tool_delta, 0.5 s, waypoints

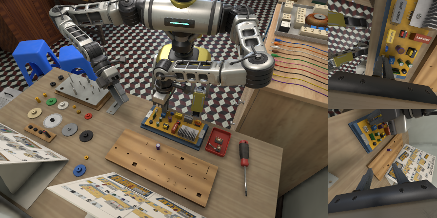R -170 550 498, 49 65 -58, 50 -75 -42, 55. L -10 643 531, 0 100 0, -44 0 -90, 5. Base. Camera 673, -2 77 64, 100 2 0

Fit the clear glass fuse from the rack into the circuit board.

L500500506500500500495 B500500500
